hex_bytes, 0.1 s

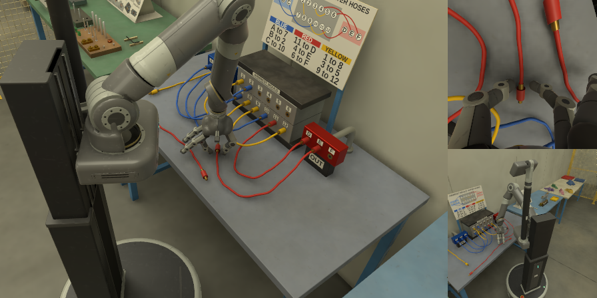R 24 1002 1103, 2 100 3, -100 1 6, 28, tips 0 -27 176, 30 124 157, 0 24 178, -30 125 157. Base. Camera 1026, 3 67 74, 100 -5 0

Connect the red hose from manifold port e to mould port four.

7F580180F8208067FDDBD80083F7FF8008008008007BA7FA800800800800800800
